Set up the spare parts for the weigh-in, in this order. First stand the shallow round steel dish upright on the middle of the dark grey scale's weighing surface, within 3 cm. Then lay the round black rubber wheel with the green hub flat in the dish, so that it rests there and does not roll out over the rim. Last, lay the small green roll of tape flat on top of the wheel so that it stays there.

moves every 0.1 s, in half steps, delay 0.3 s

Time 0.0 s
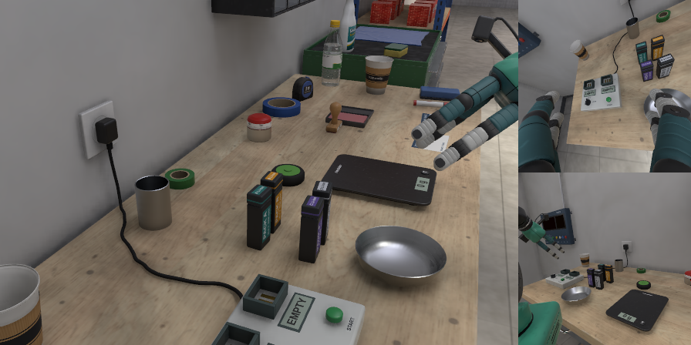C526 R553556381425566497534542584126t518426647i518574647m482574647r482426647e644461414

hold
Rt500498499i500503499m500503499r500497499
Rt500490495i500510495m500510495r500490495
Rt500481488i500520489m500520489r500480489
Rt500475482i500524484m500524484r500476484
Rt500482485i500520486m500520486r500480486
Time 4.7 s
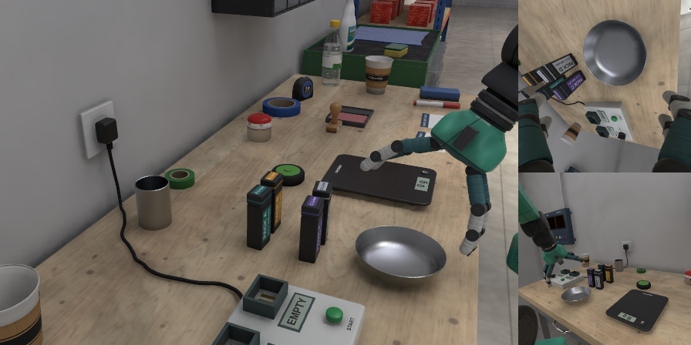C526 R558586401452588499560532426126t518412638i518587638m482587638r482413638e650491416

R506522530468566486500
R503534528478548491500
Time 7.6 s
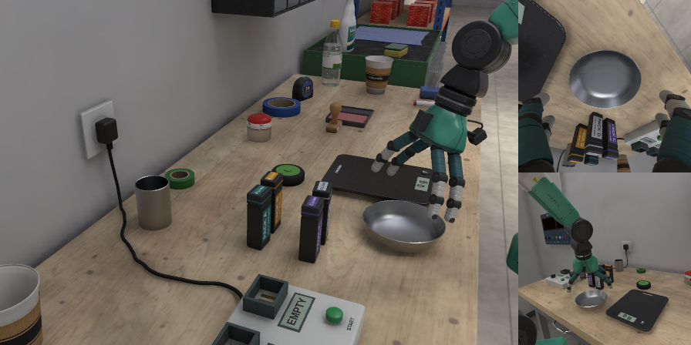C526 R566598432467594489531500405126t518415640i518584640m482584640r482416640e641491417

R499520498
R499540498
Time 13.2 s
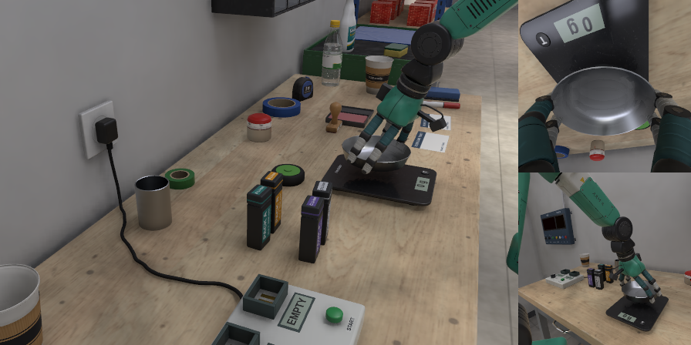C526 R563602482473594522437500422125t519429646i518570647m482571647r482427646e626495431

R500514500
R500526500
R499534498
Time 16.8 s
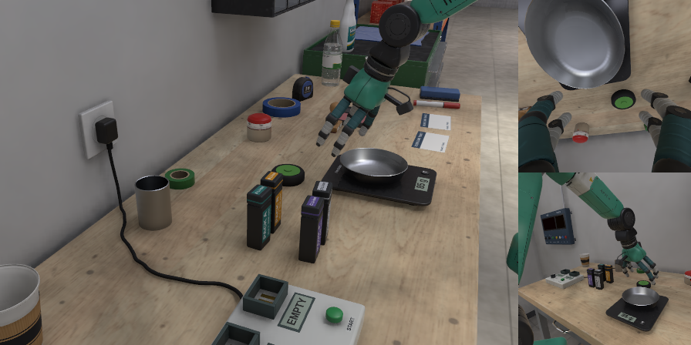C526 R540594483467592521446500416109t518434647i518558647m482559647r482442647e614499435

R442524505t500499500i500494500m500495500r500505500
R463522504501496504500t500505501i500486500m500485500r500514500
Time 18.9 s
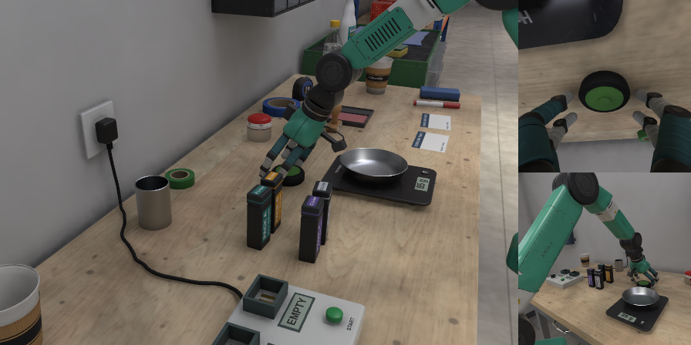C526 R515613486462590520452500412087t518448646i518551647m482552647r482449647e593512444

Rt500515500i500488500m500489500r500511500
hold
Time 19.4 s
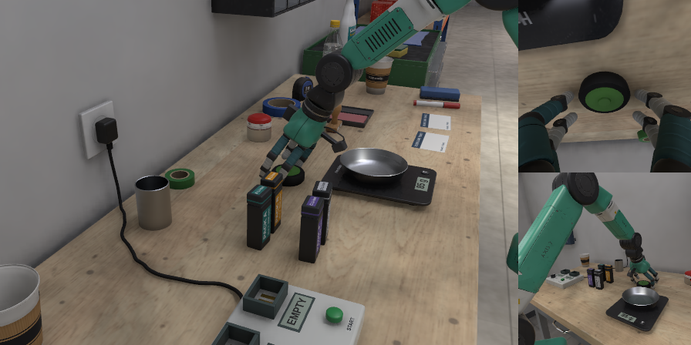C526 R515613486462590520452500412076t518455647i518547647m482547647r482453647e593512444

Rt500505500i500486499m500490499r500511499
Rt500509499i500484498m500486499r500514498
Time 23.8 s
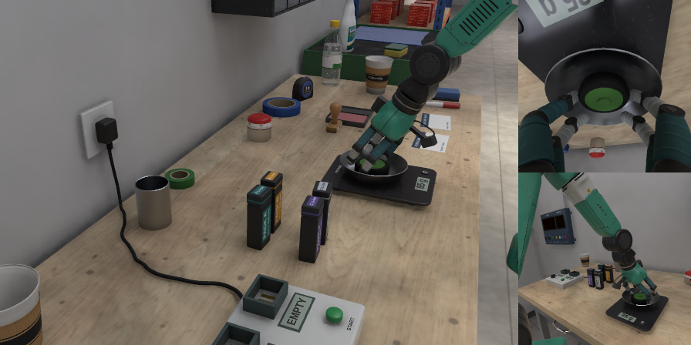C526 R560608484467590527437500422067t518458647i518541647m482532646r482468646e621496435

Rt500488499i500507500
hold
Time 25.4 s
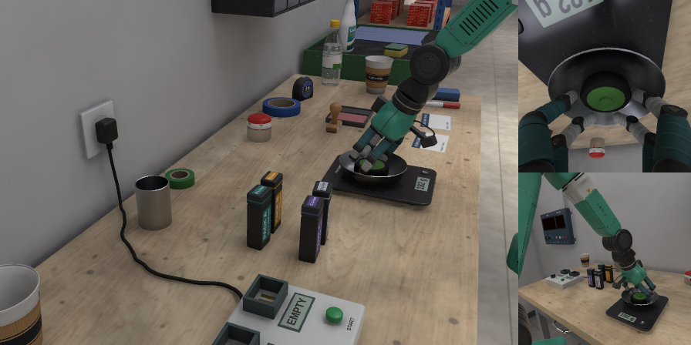C526 R560608484467590527437500422076t518454647i518546647m482520644r482480644e621496435

R465422497501494502500t500501500
R435428495501488502500t500503501
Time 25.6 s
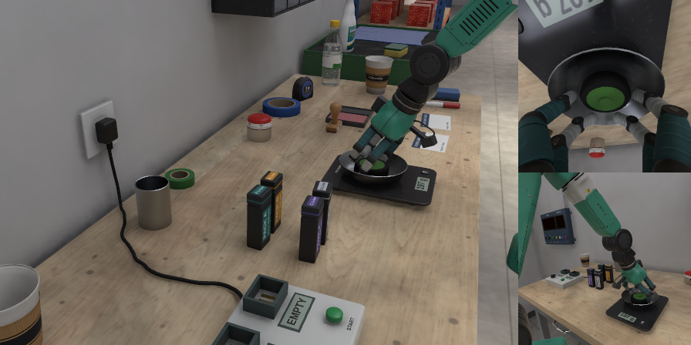C526 R560607484467590527437500422080t518451647i518547647m482520644r482480644e622496434

R405452494501484502500
R392476492500484500500
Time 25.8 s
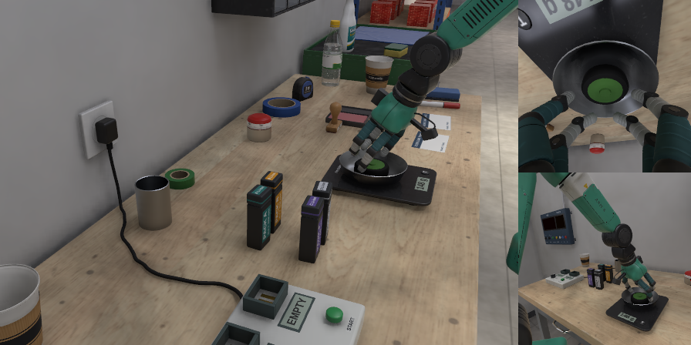C526 R559600484466590527437500422082t518449646i518547647m482520644r482480644e625495431

R385494491501484502500
R385504491501484502500
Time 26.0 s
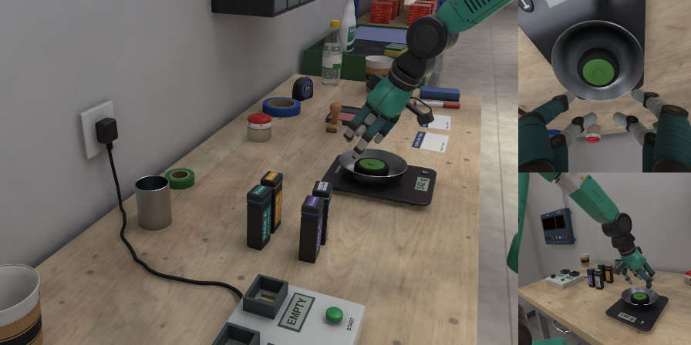C526 R551593484465590526441500419080t518451647i518547647m482520644r482480644e623495431

R385508491501486504500
R385510493501486504500
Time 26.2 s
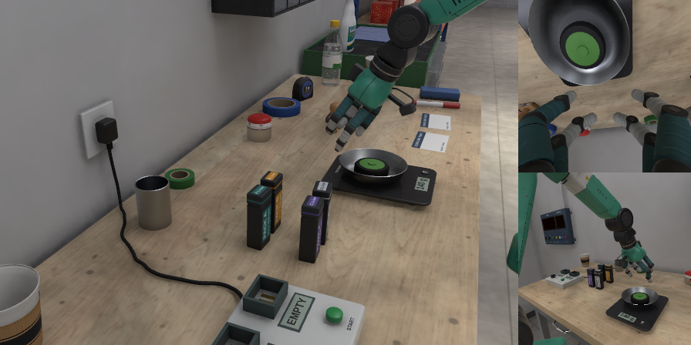C526 R540591483463590524446500416079t518452647i518547647m482520644r482480644e616498433

R385510493501488504500
R385512491501488504500
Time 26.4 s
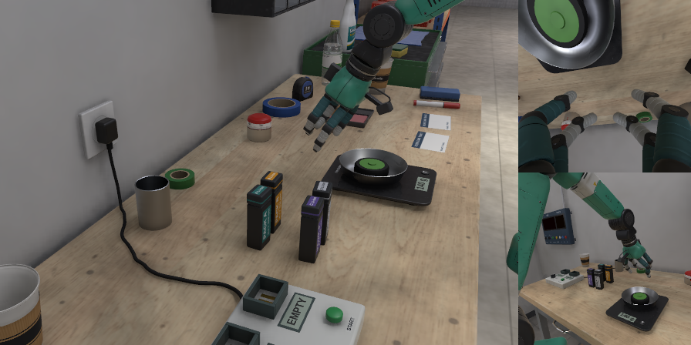C526 R529592482462590522450500413079t518452647i518547647m482520644r482480644e609501436

R383512491501490504500
R383512491501490504500
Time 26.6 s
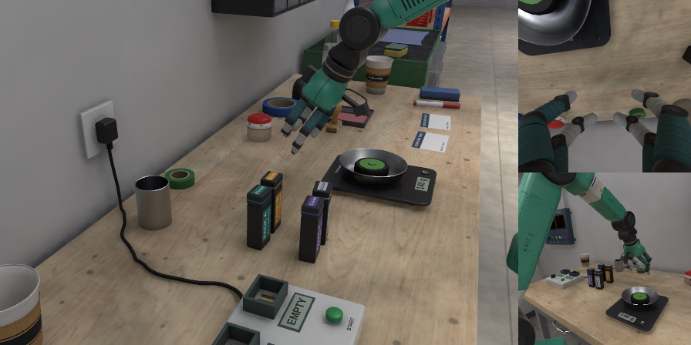C526 R517593481460589521454500411079t518452647i518547647m482520644r482480644e601505437

R384512493501490504500
R388514494501490504500
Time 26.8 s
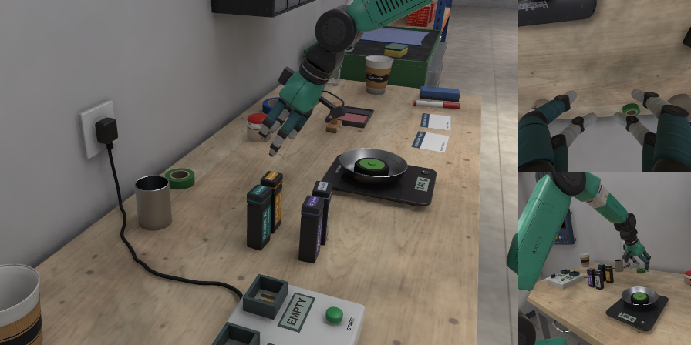C526 R506594480459589519458500409079t518452647i518547647m482520644r482480644e593510439

R392516492501492502500
R399518494501494502500
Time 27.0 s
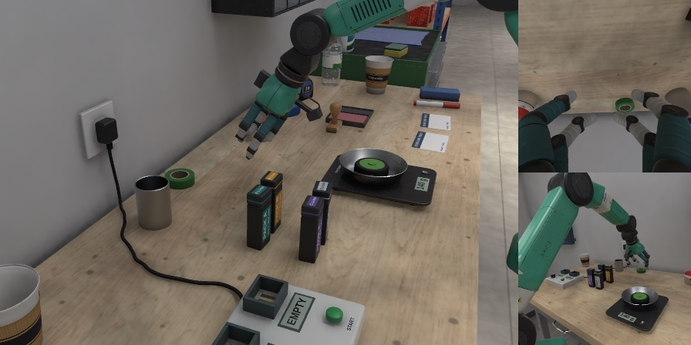C526 R494595479458589518461500408079t518452647i518547647m482520644r482480644e585517440

R415520497501494504500
R432520500
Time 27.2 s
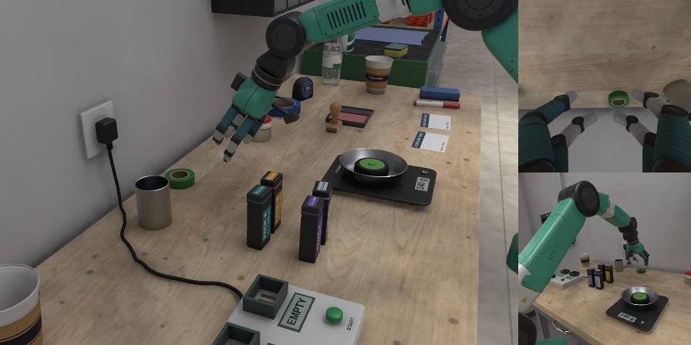C526 R483596479456588517464500407079t518452647i518547647m482520644r482480644e577525441

R456518502
R473516501
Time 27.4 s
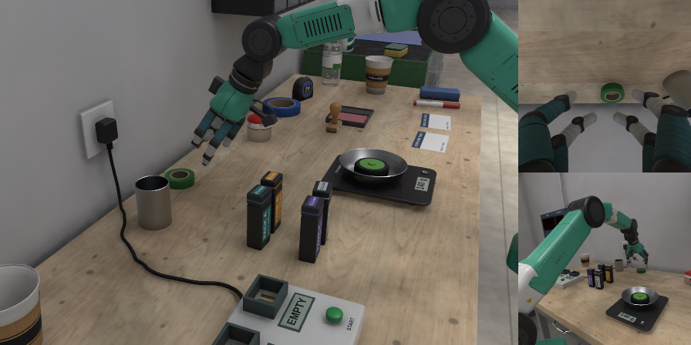C526 R473598478456588516465500406079t518452647i518547647m482520644r482480644e570534442

R488512502
hold
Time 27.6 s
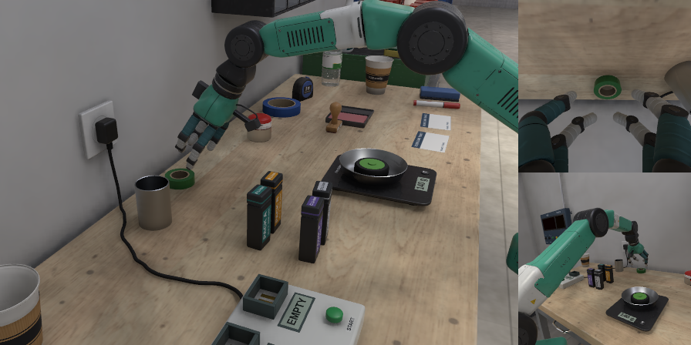C526 R467600478455588516467500406079t518452647i518547647m482520644r482480644e566540443

R498500501
hold
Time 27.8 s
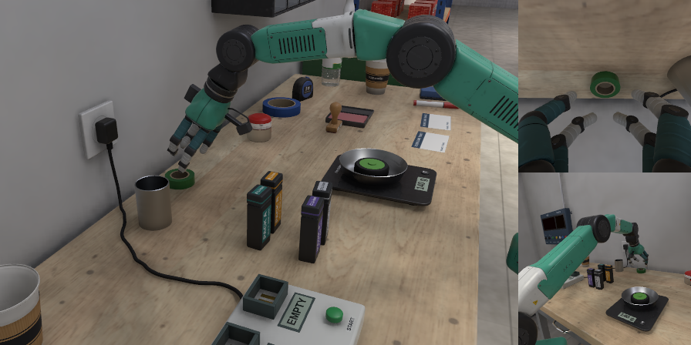C526 R465602478455588516467500406079t518452647i518547647m482520644r482480644e565543443

hold
hold
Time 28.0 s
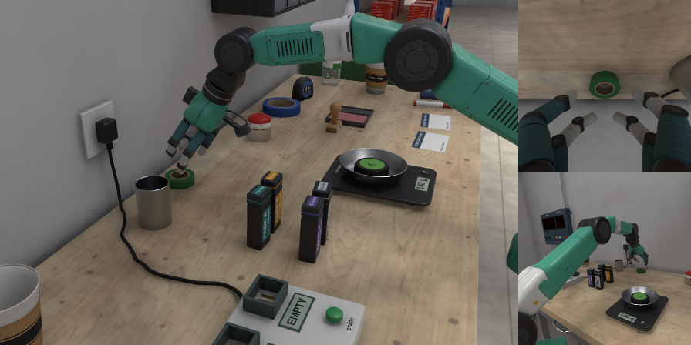C526 R465602478455588516467500406079t518452647i518547647m482520644r482480644e565543443

R487520505500498500500
R473538509
R468552511
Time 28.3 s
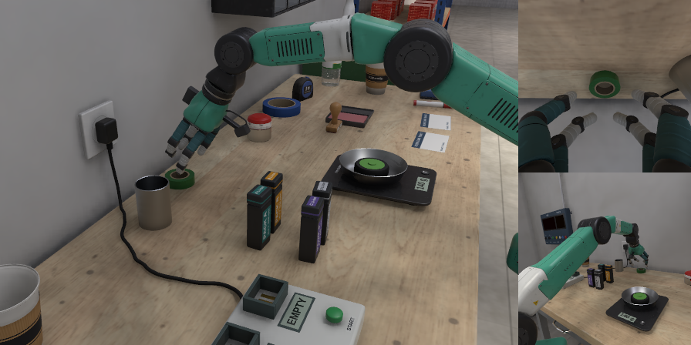C526 R465602478455588516467500406079t518452647i518547647m482520644r482480644e565543443

R472544510
R481532506
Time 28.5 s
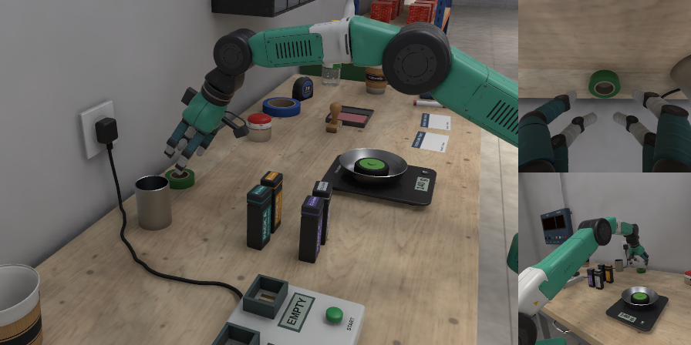C526 R462606479455588516467500405079t518452647i518547647m482520644r482480644e562548444

R487524505
R492512503
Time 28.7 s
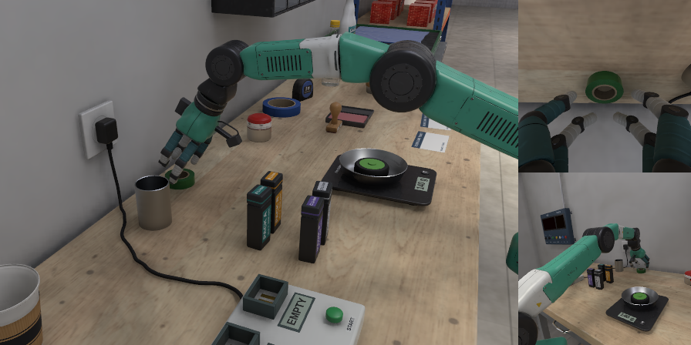C526 R460610480455588516467500405079t518452647i518547647m482520644r482480644e559555445

R496504501
hold
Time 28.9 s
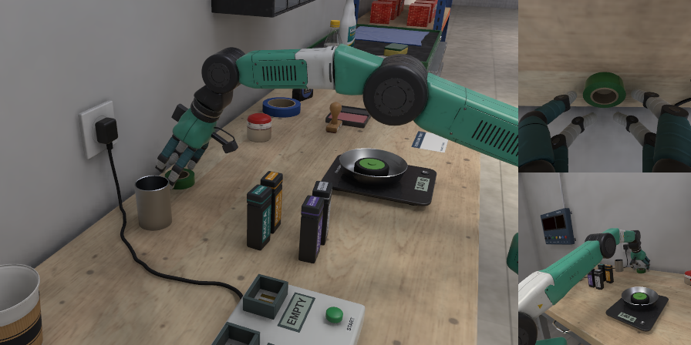C526 R458613480455588516467500405079t518452647i518547647m482520644r482480644e558559446

hold
hold
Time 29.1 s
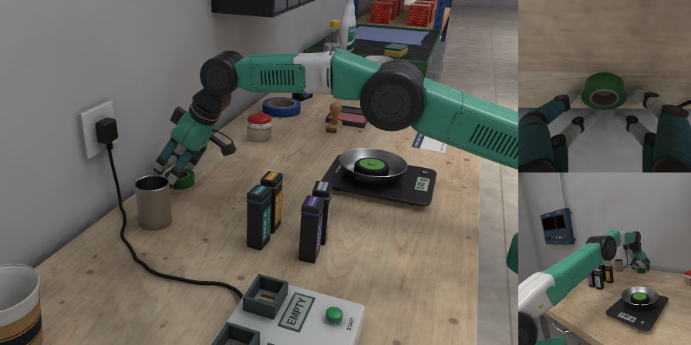C526 R458613481455588516467500405079t518452647i518547647m482520644r482480644e558560446

Rt500512500i500489500m500514503r500486503
hold
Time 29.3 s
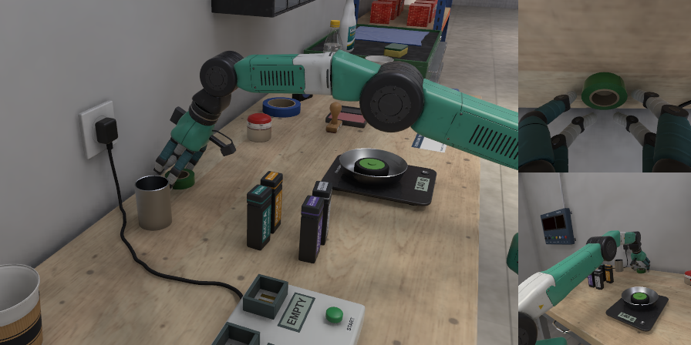C526 R458614481455588516467500405079t518452647i518547647m482520644r482480644e558560446

Rt500511499i500489499
Rt500500499i500498499m500501500r500498500
Rt500503499i500494499m500482498r500517498
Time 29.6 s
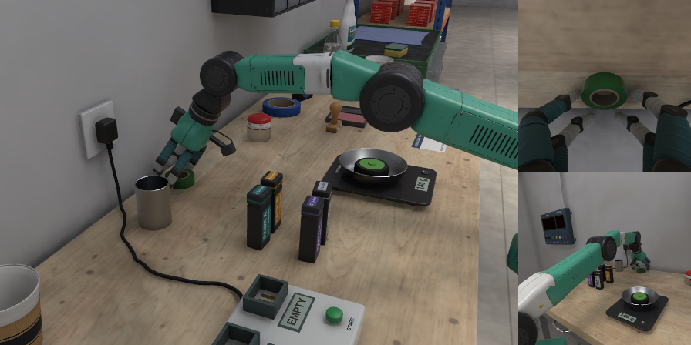C526 R458614481455588516467500405063t518461647i518540647m482529646r482472646e558560446

Rt500506499i500491498m500478496r500522496
R506490498t500509499i500486498m500478495r500523495
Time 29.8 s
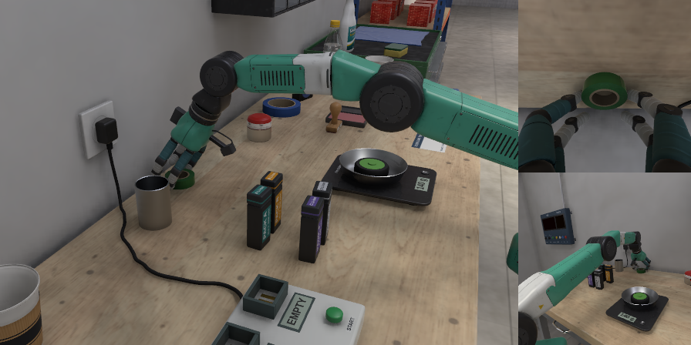C526 R458614481455588516467500405059t518463647i518537647m482533647r482468647e558560446

R515474495t500505500i500492499m500491498r500510498
R531456492t500506499i500492499m500497500r500503500
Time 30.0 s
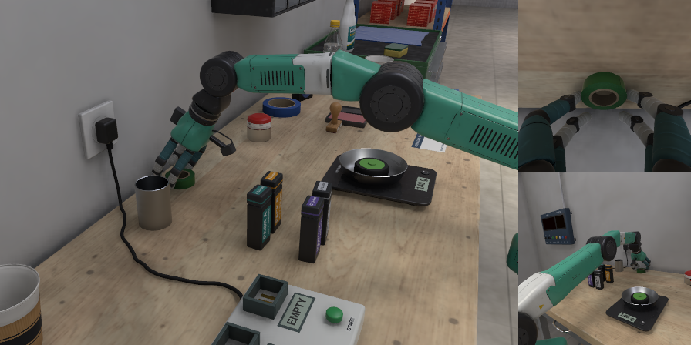C526 R458614481454588516467500405057t518463646i518536646m482520645r482480645e558560446

R548446492t500505499i500495499m500503502r500497502
R559450495500502500500t500504499i500497500m500504502r500496502
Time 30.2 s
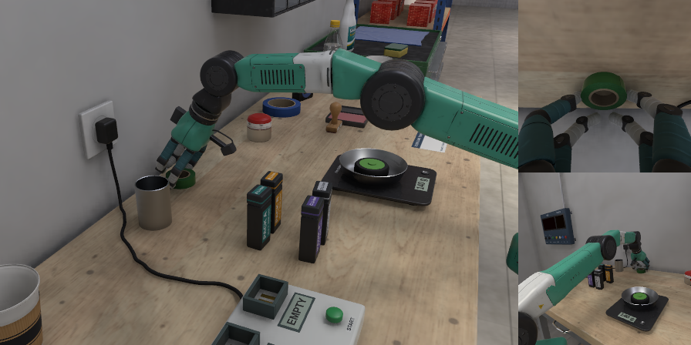C526 R459612480455588516467500405056t518463646i518535646m482510643r482490642e559556445

R562460496t500503500i500498500m500504502r500495502
R550476498499502498500t500502500m500504502r500496502
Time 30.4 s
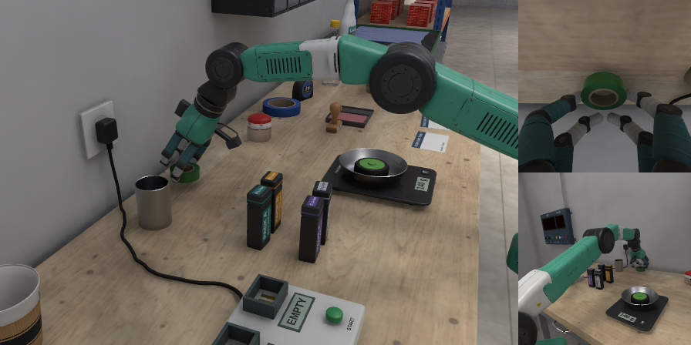C526 R463607479454588516467500405056t518464646i518536646m482511644r482489643e563546444

R527488499499502498500t500501500i500498500m500503501r500496501
Rm500503501r500497501
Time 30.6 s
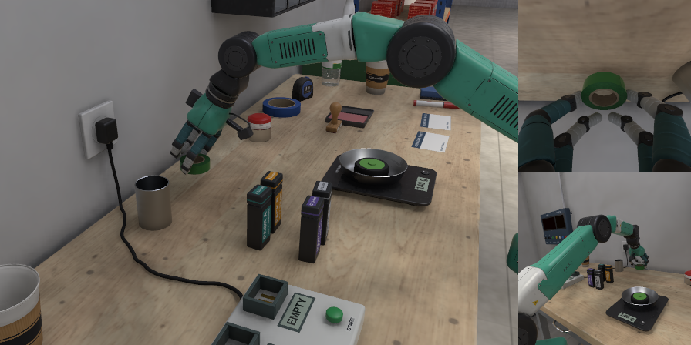C526 R469602479454587516467500406057t518464646i518537646m482514645r482487645e568537443

Rt500501500i500499500
hold
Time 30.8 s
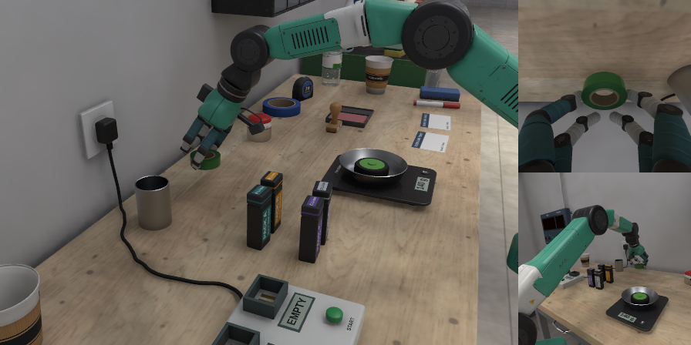C526 R473601479455588516466500406057t518463647i518537646m482516646r482484646e571533443

R504500501t500501500m500501500r500499500
R535492503500502500500m500501500
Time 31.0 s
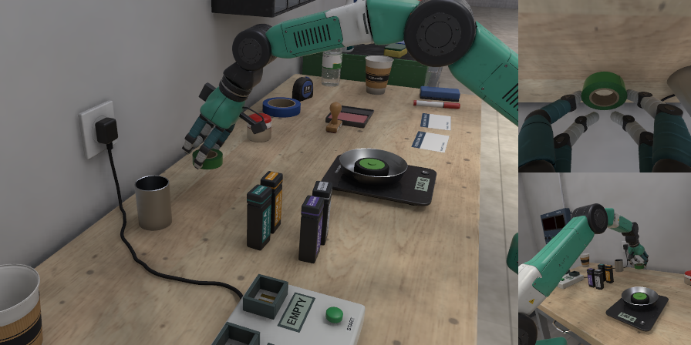C526 R473601479455588517466500406058t518463647i518537647m482517646r482483646e571533443

R571482503500504500500
R601474506500508500500i500499500
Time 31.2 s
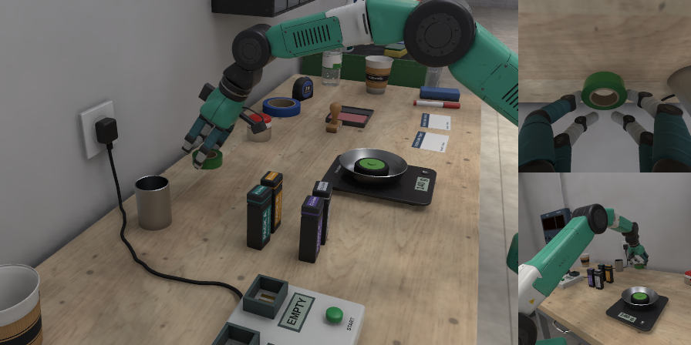C526 R473601479455588516466500406058t518463647i518537647m482517646r482483646e571533443

R613478504500508500500
R616484507500510500500
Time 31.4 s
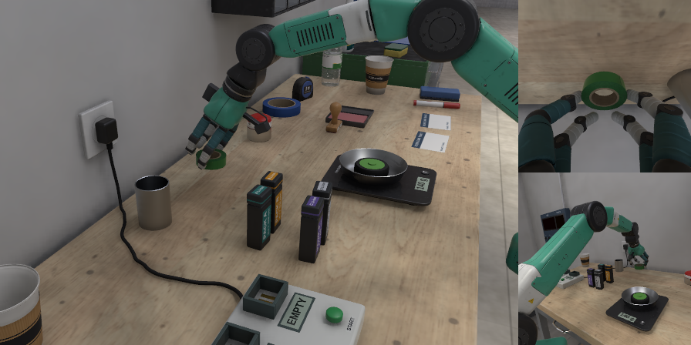C526 R479600479455588517465500406058t518463647i518537647m482518646r482482646e576526442

R619486508499510498500
R619486508499510498500
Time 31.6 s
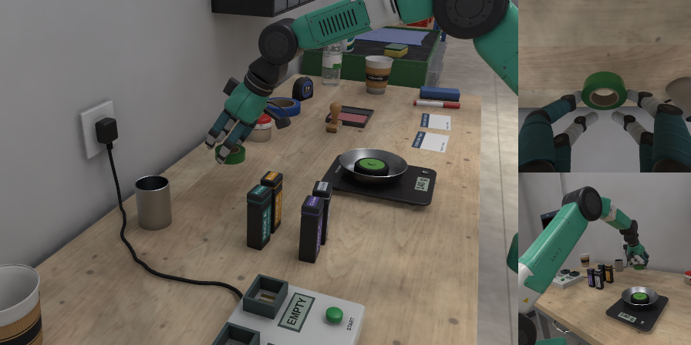C526 R490597480455587519462500408058t518463647i518537647m482518646r482482646e584518441

R619488508499512498500
R621486507499512498500
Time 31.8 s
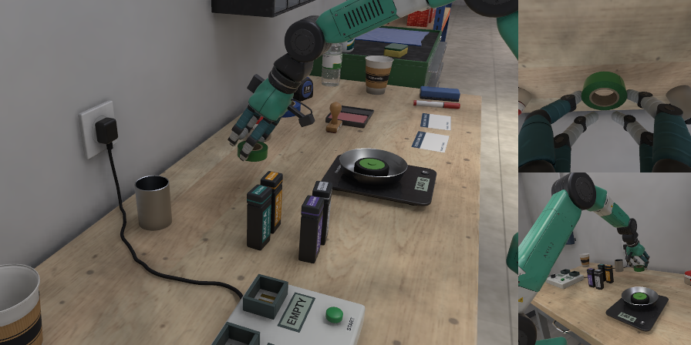C526 R502596481456587520459500409058t518463647i518537647m482518646r482482646e593511439

R618486506499514498500r500499500
R619488508499514498500
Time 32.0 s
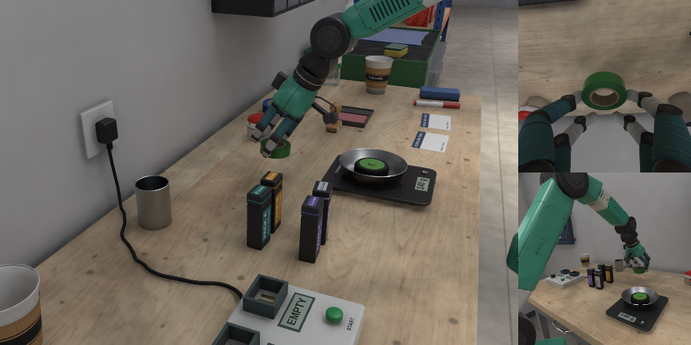C526 R514595482456587522455500411058t518463647i518537647m482518646r482482646e601505438

R619490508499516498500
R615492507499516498500
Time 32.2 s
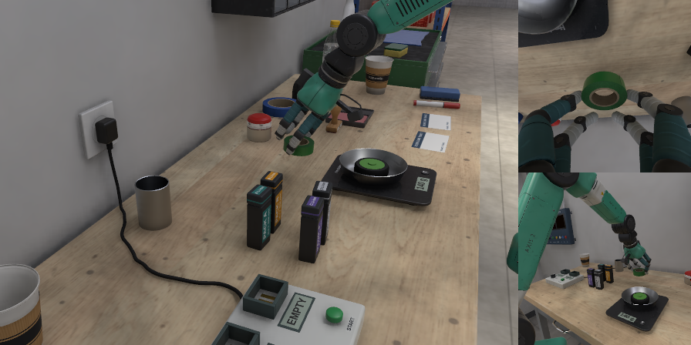C526 R525593482458588523452500413058t518463647i518537647m482518646r482482646e609501436

R606494506499516498500
R590500505499514498500
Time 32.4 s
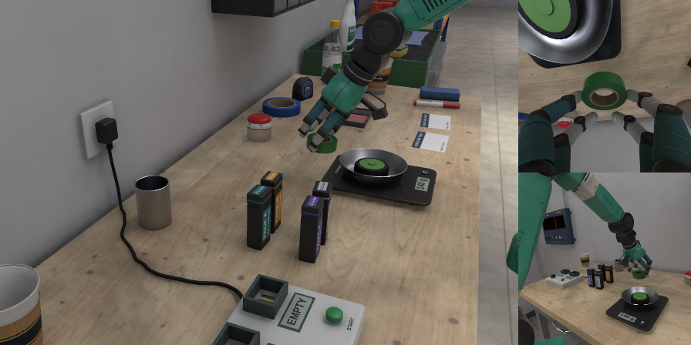C526 R537592483459588525447500415058t518463647i518537647m482518646r482481646e617497433

R572506505502512499500
R548514505502508499500
